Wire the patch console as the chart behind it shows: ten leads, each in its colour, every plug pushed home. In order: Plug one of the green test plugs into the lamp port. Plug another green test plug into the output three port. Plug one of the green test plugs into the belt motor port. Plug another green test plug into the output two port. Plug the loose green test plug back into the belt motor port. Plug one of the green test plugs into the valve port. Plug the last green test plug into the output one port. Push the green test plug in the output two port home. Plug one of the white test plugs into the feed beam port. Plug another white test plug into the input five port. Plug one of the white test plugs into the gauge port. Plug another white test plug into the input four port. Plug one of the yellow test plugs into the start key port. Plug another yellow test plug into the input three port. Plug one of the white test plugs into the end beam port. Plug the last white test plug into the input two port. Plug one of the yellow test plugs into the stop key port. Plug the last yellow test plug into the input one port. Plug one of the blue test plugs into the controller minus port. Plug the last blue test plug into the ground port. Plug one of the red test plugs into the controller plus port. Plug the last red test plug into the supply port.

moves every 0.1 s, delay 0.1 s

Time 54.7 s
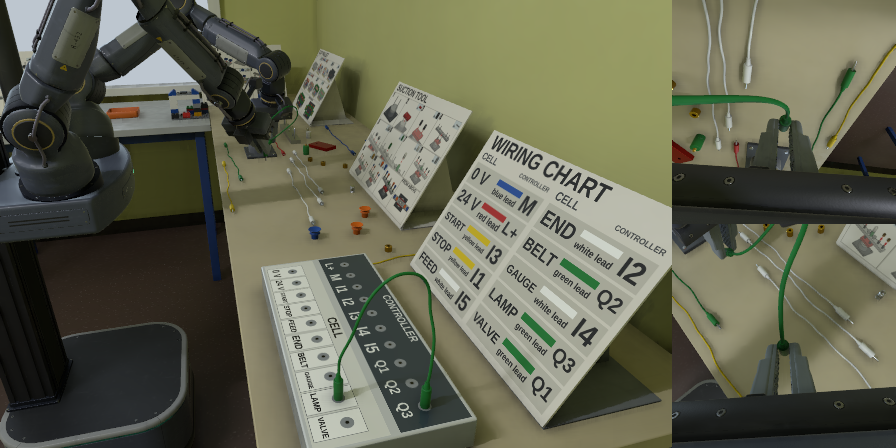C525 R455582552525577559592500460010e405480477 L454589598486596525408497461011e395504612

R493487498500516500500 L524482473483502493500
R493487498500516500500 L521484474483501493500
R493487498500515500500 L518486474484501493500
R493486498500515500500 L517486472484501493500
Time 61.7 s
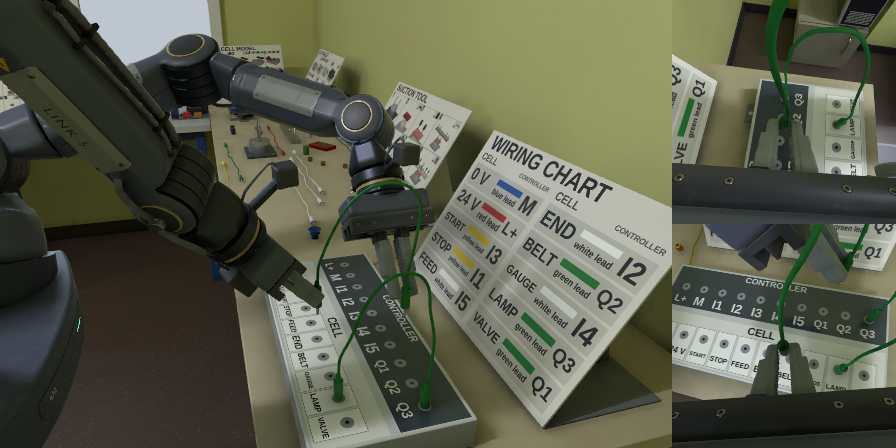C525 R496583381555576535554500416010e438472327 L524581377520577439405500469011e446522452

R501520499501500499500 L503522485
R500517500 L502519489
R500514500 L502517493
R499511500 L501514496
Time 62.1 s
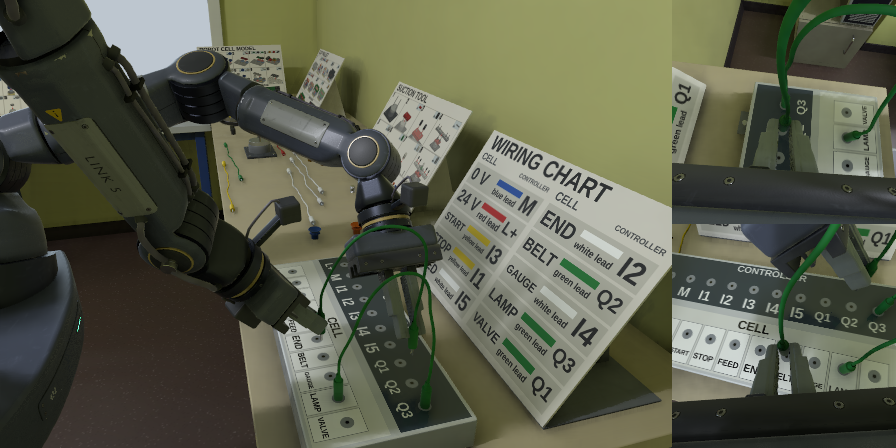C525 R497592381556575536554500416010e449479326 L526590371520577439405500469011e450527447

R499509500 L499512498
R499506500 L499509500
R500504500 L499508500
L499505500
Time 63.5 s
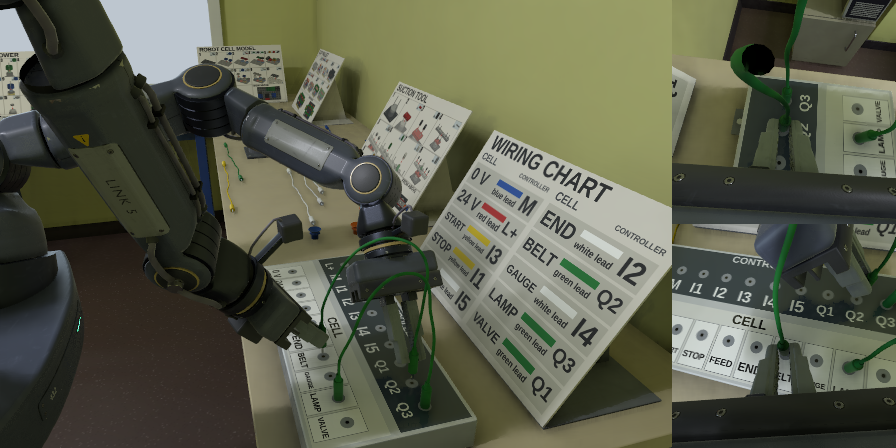C525 R498597381555575536554500416010e454483327 L527598370519577439405500470011e451532446

R499502500 L498502499
R499502501 L498503499
R500503500 L499503499
R500503500 L499503500
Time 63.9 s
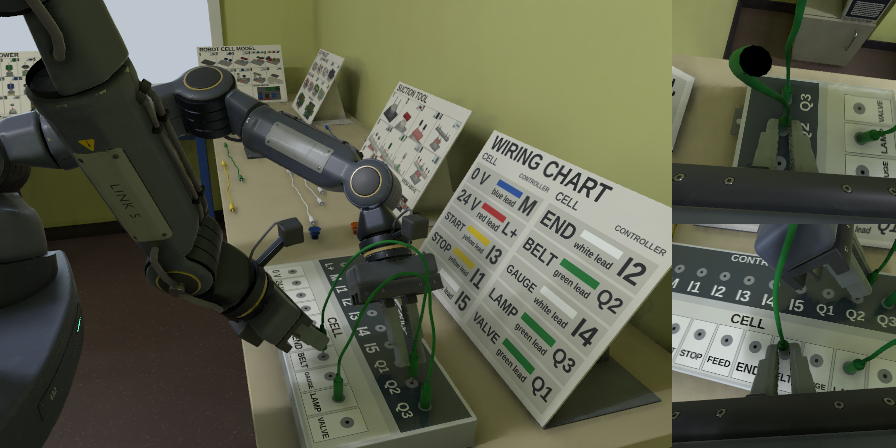C525 R498598381555575536554500416010e455483327 L527599370519577439405500470011e451533446

R499503500 L499502500
R499503500 L499502500
hold
hold
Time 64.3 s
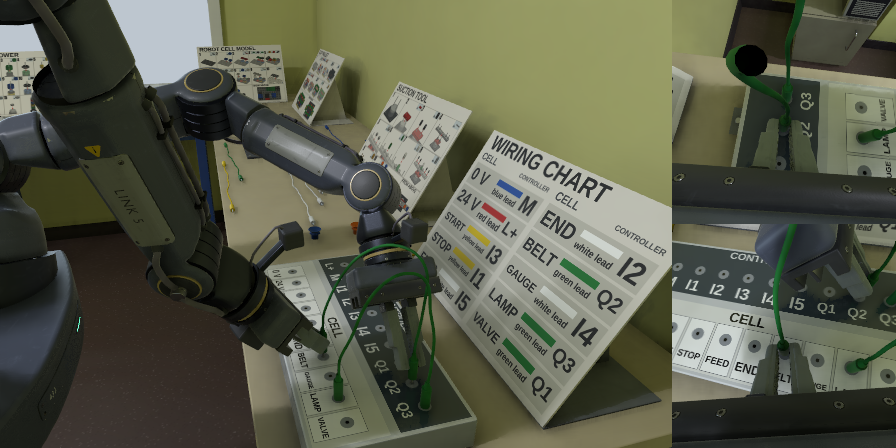C525 R498599381555575536554501416010e456485327 L527600370519576438405500470011e452534446

hold
R500501499 L499502500
R500502499 L499503500
R500504499 L499504500
R499506499 L499505500500500500500
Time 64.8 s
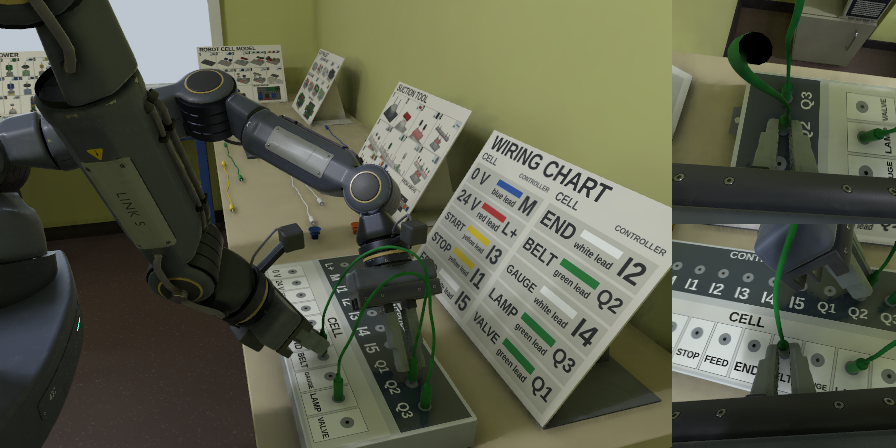C525 R498600381555575537555501416010e457485327 L527601370519576438405500470011e452534446

R499506499 L499506500
R499506499 L499508501
R500507499 L499509500
R500508499 L499510500
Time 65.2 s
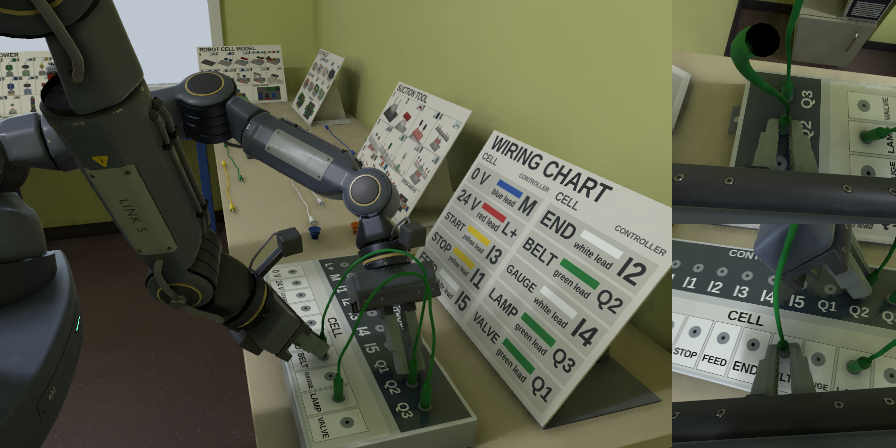C525 R498601381556574537554500416010e459487327 L527603370520576438405500470011e452535447

R500507499 L499508500
R499506499
L499508501
hold
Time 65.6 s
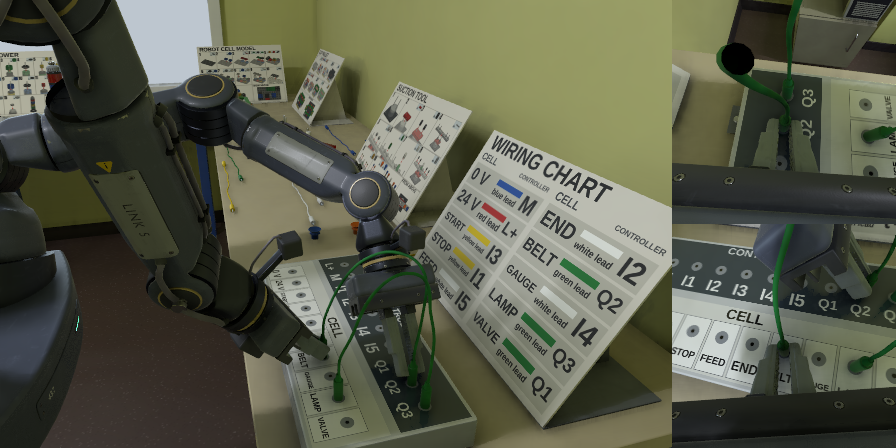C525 R498602381557574537554500416010e459487328 L527603370520575437405500470011e452536447

hold
R499505499 L499506500
R499504499 L499505500
R499502499 L499503500
R498500500 L499502500
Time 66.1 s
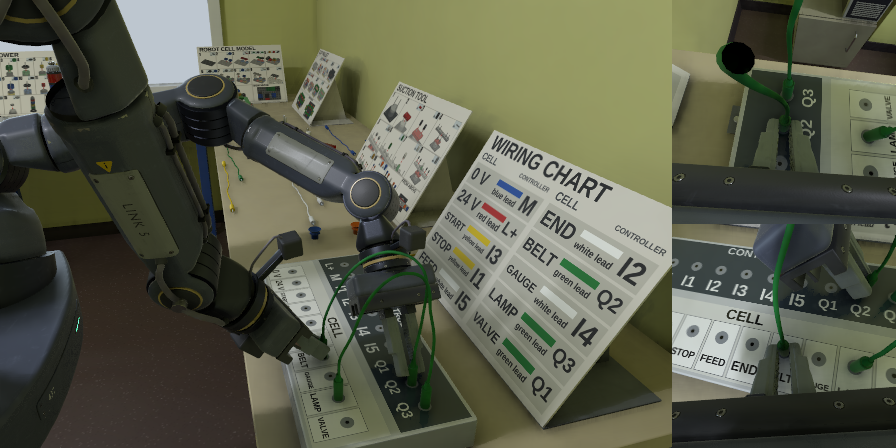C525 R498602381556574537554500416010e459487328 L527603370520575437405500470011e452536447

R499498500 L499500501
R499497500 L499498501
L499497501
L499496501
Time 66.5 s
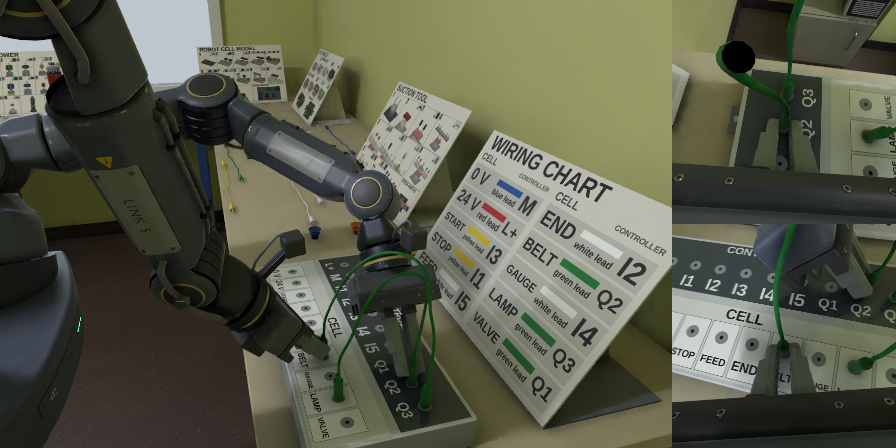C525 R498602381555575536554501416010e458486328 L527603370519576438405499470011e452535446

hold
hold
hold
R499497499500500499515 L499496501500500499514
R499497499500500499511 L499496501500500499511
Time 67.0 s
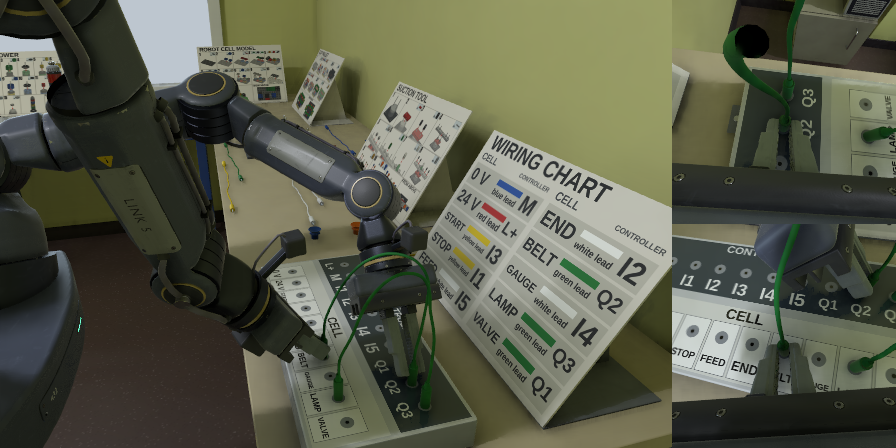C525 R498602381555575536554501416010e458486328 L527603370519577439405500470011e452535446

hold
hold
hold
hold
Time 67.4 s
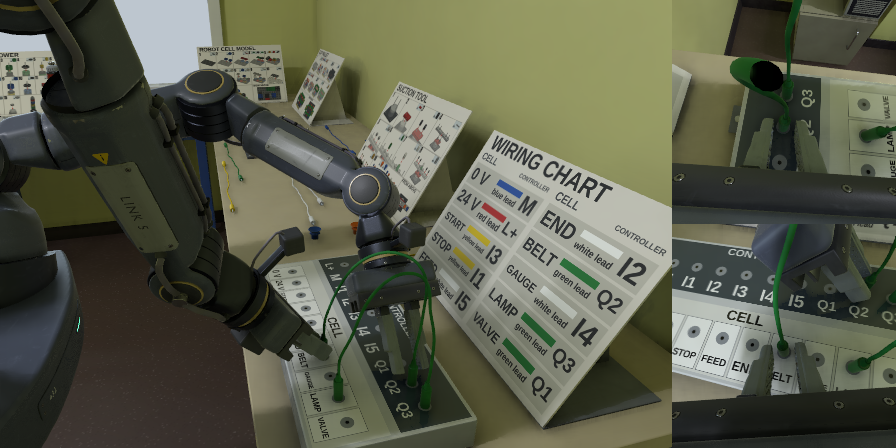C525 R498601381556575536554500416021e458486328 L526602370520576439405500470022e452534446

hold
hold
R496499499 L498498502
R494498498 L497497505
R491495496 L497494509
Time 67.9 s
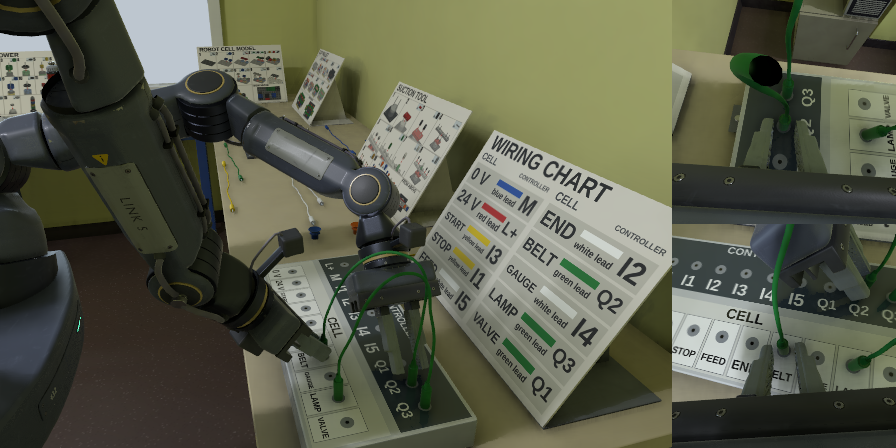C525 R497601380555575536554500416021e457486328 L526602371520576439405500470022e451534447

R489493494 L496492513
R486491491 L493490516
R485489490500500500504 L492487520500500500504
R485485489 L491482522
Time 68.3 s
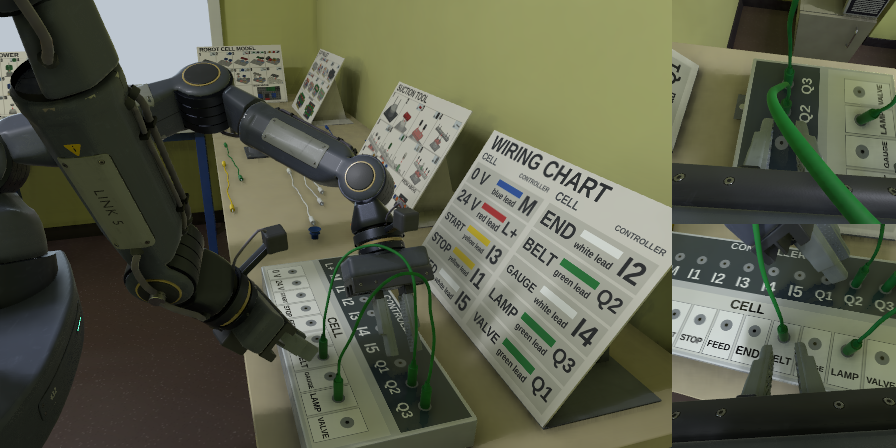C525 R492598377556575536554500416021e454482324 L524598378520576439405500470022e448531453

R485480489 L491478523e488491519
R484475490 L491474523
R484471491 L493471524
R485471492 L493466526499500501500
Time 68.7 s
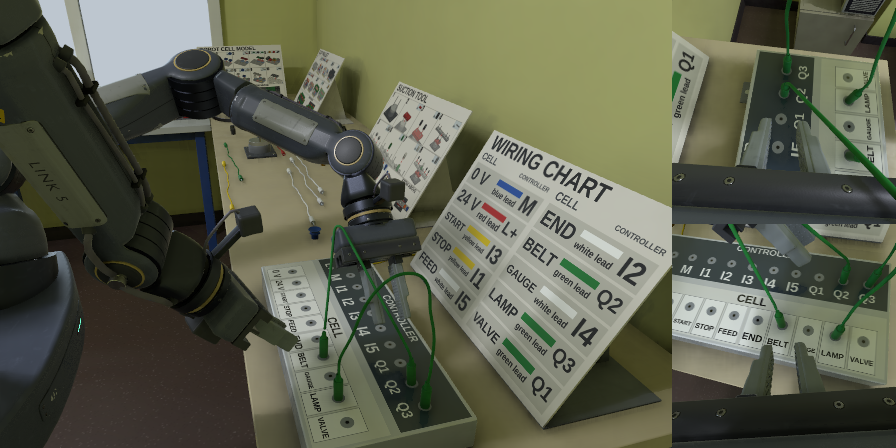C525 R486588372555575536554500416022e441474318 L521592385521577440405502469026e443526460

R487474493 L492464526
R490481497 L492475523
R495489499 L497491510
L499497503
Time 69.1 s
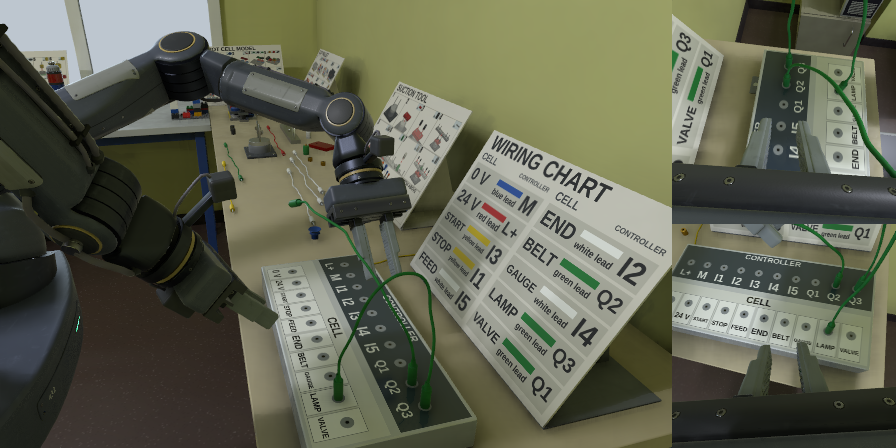C525 R482580371555575536555500416025e430469314 L519581394521576439405501469026e438521464

R499498499
hold
hold
hold
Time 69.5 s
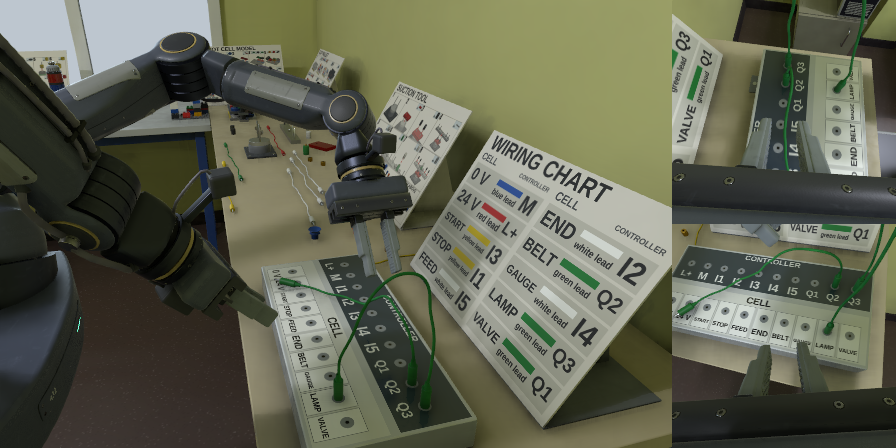C525 R482580371555575536554500416025e430469313 L519581394520576438405500470026e438521464

hold
hold
R499499499 L500499499
hold
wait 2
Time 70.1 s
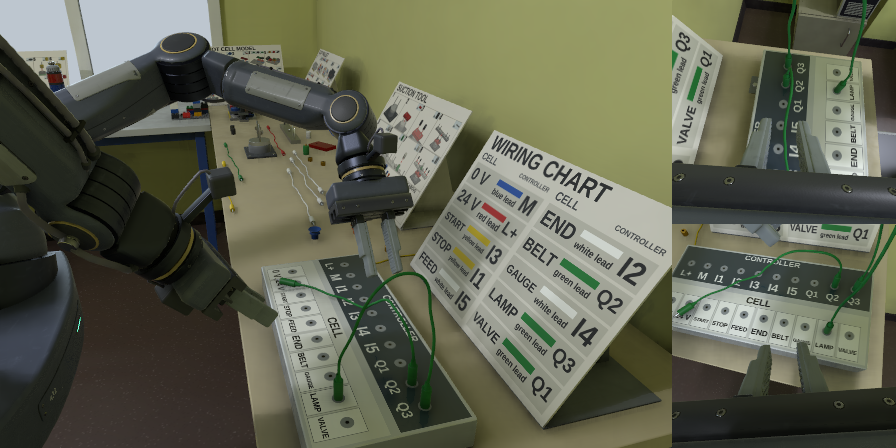C525 R482580370555575536554500416025e430469313 L519581394520576438405500470026e439522464

hold
L497500501502499501500
L495501502503498502500
L494502505506497505500
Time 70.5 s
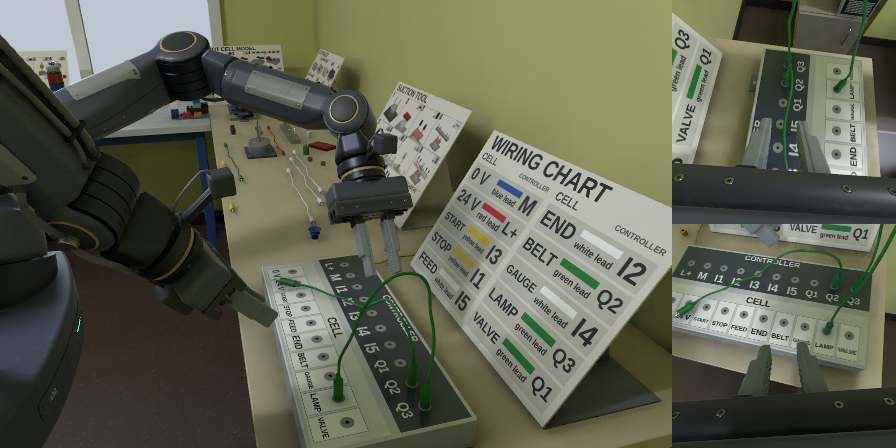C525 R482580370555575536554500416025e430469313 L519581394519578440405499468026e438520463

L492504508508496507500
L490505510510495508500
L487506511512494510500
L486506512513493510500
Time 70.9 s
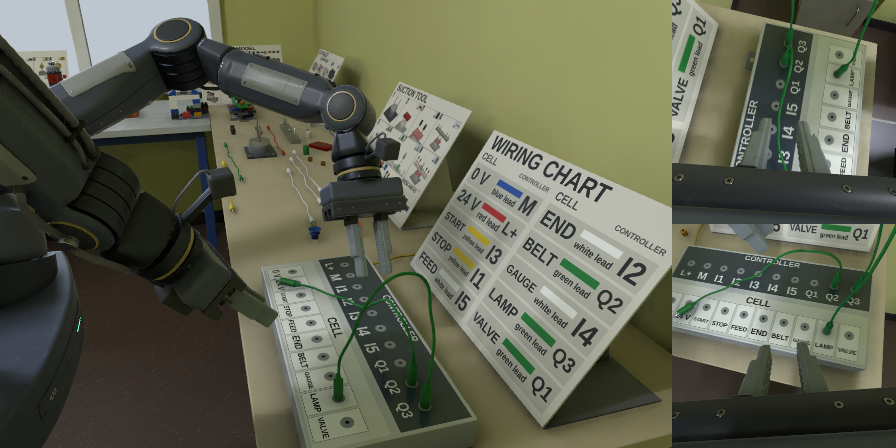C525 R482580370555575536554500416025e430469313 L515583398513587452408493461026e438514459

L486506512513493511500
L485505514513493510500
L485504513513493510500
L485504513513494510500
